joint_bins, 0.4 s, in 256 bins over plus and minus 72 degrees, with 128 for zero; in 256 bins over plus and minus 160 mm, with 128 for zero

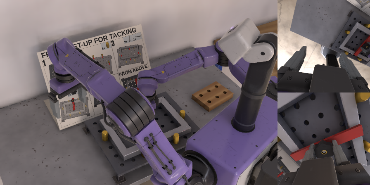R joints 93 28 79 99 62 96 -19, 477 -61 108, 0 0 -100, -87 50 0, 47. L joints 161 18 13 86 7 -95 40, 518 273 377, 0 0 -100, 0 -100 0, 94. Torso joints 753. Base. Camera -241 762 1226, 51 -55 -66, -71 -70 3

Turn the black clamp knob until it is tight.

125 129 133 129 123 133 173 101 128 127 128 127 129 127 128 255 125 128 128 128
